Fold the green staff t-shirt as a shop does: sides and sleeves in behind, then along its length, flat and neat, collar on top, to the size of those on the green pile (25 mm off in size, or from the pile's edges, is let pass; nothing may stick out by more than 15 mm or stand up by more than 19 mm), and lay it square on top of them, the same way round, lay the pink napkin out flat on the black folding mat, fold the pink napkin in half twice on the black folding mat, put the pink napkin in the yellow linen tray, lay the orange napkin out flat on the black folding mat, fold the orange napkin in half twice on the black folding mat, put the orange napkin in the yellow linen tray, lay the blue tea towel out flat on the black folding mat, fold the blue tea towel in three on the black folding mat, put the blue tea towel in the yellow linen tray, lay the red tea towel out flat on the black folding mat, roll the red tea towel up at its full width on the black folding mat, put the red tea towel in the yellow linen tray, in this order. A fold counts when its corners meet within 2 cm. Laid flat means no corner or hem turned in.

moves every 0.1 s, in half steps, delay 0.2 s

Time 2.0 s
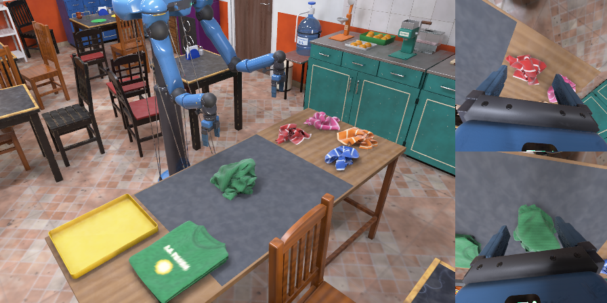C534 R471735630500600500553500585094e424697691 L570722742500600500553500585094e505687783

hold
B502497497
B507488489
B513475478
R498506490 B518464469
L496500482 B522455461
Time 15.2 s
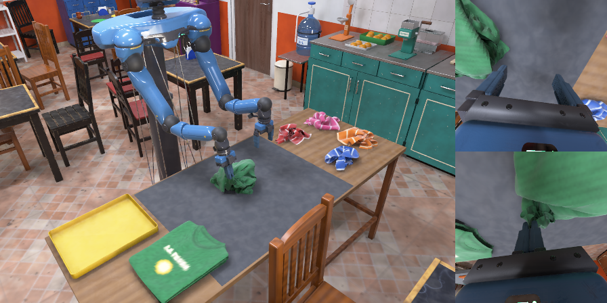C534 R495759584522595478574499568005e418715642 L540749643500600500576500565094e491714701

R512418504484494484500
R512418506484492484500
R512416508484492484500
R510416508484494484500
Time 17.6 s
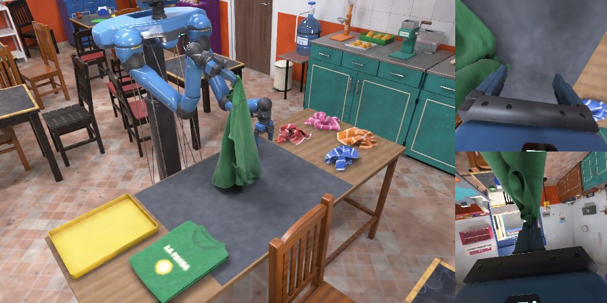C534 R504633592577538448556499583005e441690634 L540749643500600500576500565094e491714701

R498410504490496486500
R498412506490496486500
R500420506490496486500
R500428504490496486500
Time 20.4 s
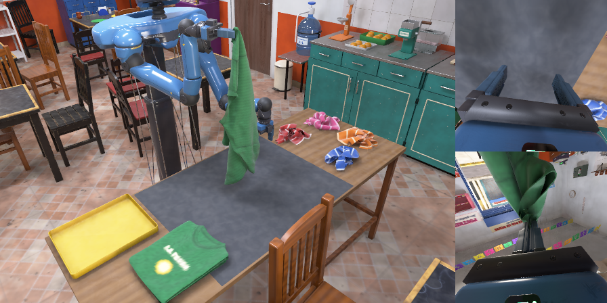C534 R505589594587500450550500587005e448668627 L540749643500600500576500565094e491714701

R498454502e498456498 L498456502e500458500
R498446502e502450498 L498448502e502458498
R498450502e502452498 L498452500e502458498
R498458500e500458498 L500456500e500458500
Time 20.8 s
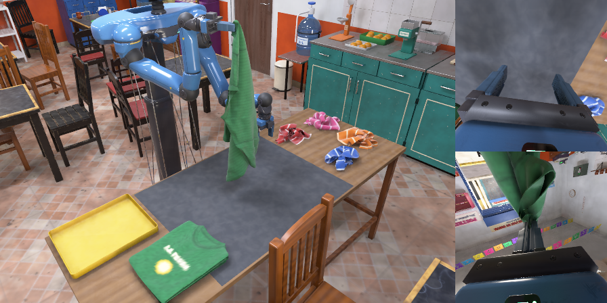C534 R505581594587500451549500587005e448662627 L540741643500600500576500565094e491708701

R500458500e498460498 L500458500e500458500
R500460500e498460500 L500460500e500458500
R500460502e500460500 L500460500e500458500
R498458502e500460500 L500458502e500460500
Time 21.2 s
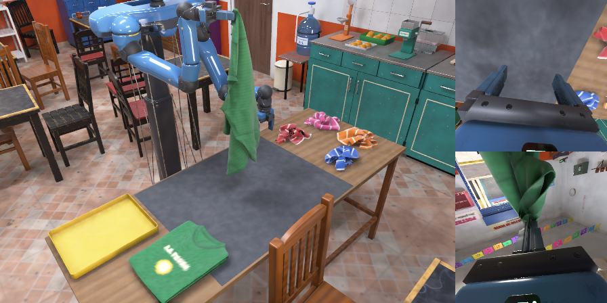C534 R505571594587500451549500587005e449651627 L540731643500600500576500565094e491699701

R498460502e500462500 L500460502e500460500
R498470502e496472500 L498470500e498462502
R500484502 L498486500e498476502
hold
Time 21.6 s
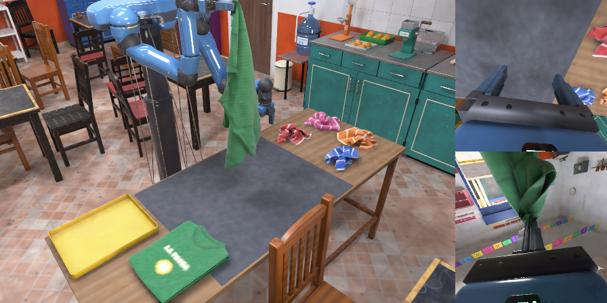C534 R505562595587500450550500587005e449643627 L540723643500600500576500565094e491690701

hold
hold
hold
hold
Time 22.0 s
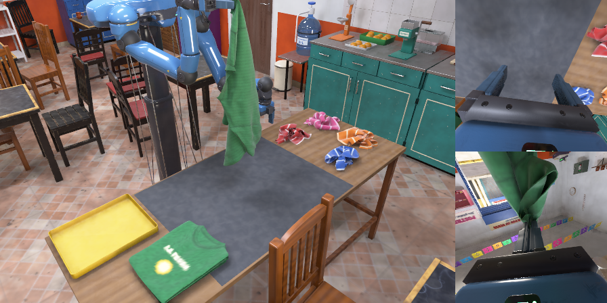C534 R505562595587500450550500587005e448641627 L540722643500600500576500565094e491687701

hold
hold
R498498500
hold
